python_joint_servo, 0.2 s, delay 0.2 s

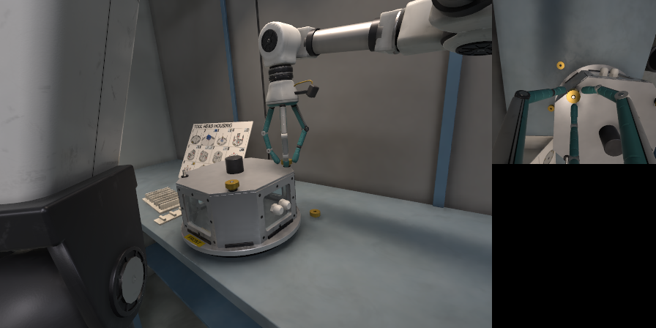R joints 61 63 -59 109 -102 98 113, 446 -273 177, 0 0 -100, -33 94 0, 37, tips 0 -26 200, 21 12 199, -21 13 200. Torso joints 422. Base. Camera -143 -169 328, 97 1 -25, -2 -99 -10
arm.servo_j([1.057, 1.092, -1.022, 1.910, -1.773, 1.718, 1.968])
arm.gripper.move(0.037)
arm.move_thumb(0.000, -0.026, 0.200)
arm.move_index(0.021, 0.012, 0.199)
arm.move_middle(-0.021, 0.013, 0.200)
torso.move(0.422)
base.move(0.000, 0.000, 0.000)

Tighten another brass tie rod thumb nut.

arm.servo_j([1.065, 1.096, -1.034, 1.912, -1.770, 1.712, 1.608])
arm.gripper.move(0.038)
arm.move_index(0.022, 0.012, 0.200)
arm.move_middle(-0.022, 0.013, 0.200)
